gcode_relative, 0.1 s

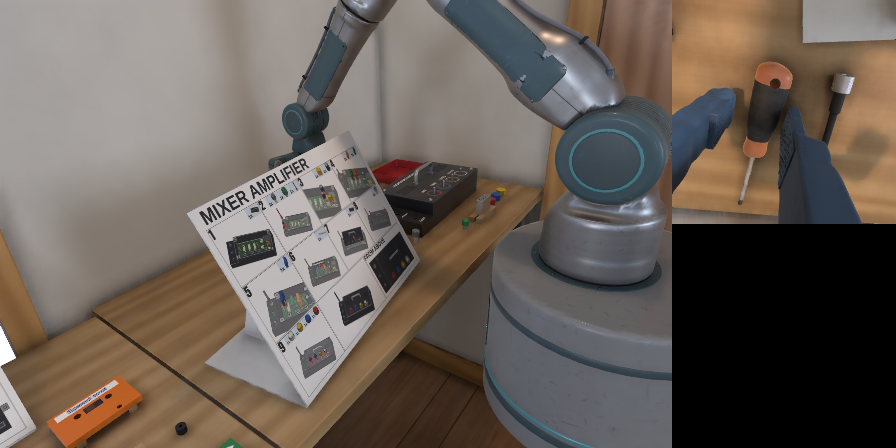R 601 -8 831, 0 -1 -100, 18 98 -1, 47. Base. Camera -46 691 1282, 58 -69 -43, -78 -62 -7

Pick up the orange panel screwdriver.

G91 G1 X0.0 Y0.1 Z-3.3
